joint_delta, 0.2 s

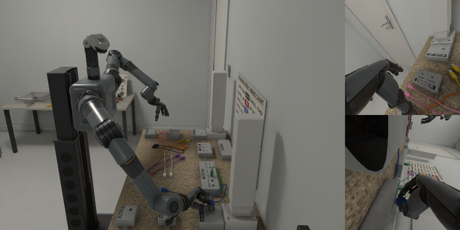R joints 57 73 -116 74 66 54 -42, 629 -430 56, 90 1 -43, 8 98 18, 2, tips 12 35 121, 25 61 125, 6 45 63, -14 43 57. L joints 59 123 -85 138 -132 58 -69, 368 413 147, 10 -6 -99, -56 -83 0, 96, tips 17 13 122, 29 -106 123, 6 -107 125, -18 -107 121. Torso joints 646. Base. Camera 496 -1399 808, -3 94 -34, 100 3 0

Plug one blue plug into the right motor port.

R495487495477499502511498t513527488i497465481m500500500r500500500 L502495503499503508499500 B500500500
